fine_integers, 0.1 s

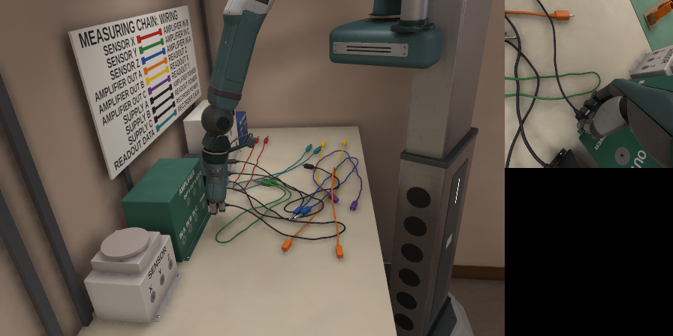R 290 479 50, 44 -32 -84, -45 73 -51, 8, tips 15 35 124, 24 58 125, 6 57 125. Base. Camera -381 1036 567, 62 -65 -44, -75 -66 -9
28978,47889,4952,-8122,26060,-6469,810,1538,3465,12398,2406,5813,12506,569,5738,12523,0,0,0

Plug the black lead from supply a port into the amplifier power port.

29431,48215,4932,-8181,26039,-6454,0,1756,6020,11368,2099,4541,12024,518,4524,11911,-1,0,1
